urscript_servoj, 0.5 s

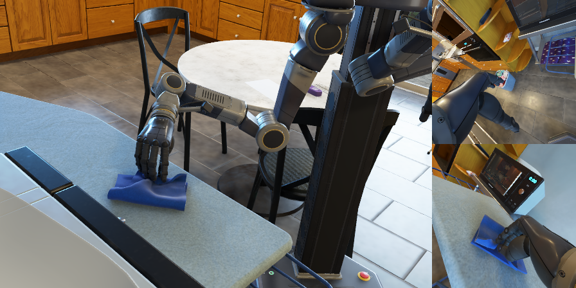R joints 91 21 -4 87 62 -89 -69, 286 -591 909, 42 -6 -91, 90 -12 42, 0, tips 17 37 124, 27 48 125, 3 47 126, -13 47 121, -28 49 109. L joints -83 74 46 99 -74 -98 -3, 424 -58 1133, 0 0 -100, -100 0 0, 96, tips 15 12 123, 21 -106 124, 4 -106 125, -13 -107 122, -28 -104 102. Torso joints 603. Camera 1153 -529 1479, -87 6 -48, 3 100 8
servoj([1.5891, 0.3737, -0.0774, 1.5212, 1.0758, -1.5569, -1.1976]) # right
rq_move(255) # right
set_thumb([0.017, 0.037, 0.124]) # right
set_index([0.027, 0.048, 0.125]) # right
set_middle([0.003, 0.047, 0.126]) # right
set_ring([-0.013, 0.047, 0.121]) # right
set_little([-0.028, 0.049, 0.109]) # right
servoj([-1.4423, 1.2882, 0.7972, 1.7234, -1.2865, -1.7101, -0.0447]) # left
rq_move(0) # left
set_thumb([0.015, 0.012, 0.123]) # left
set_index([0.021, -0.106, 0.124]) # left
set_middle([0.004, -0.106, 0.125]) # left
set_ring([-0.013, -0.107, 0.122]) # left
set_little([-0.028, -0.104, 0.102]) # left
set_torso([0.603])

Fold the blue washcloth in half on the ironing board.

servoj([1.5984, 0.3657, -0.0701, 1.5199, 1.0834, -1.5627, -1.2168]) # right
set_thumb([0.017, 0.058, 0.116]) # right
set_index([0.020, 0.036, 0.119]) # right
set_middle([0.005, 0.041, 0.122]) # right
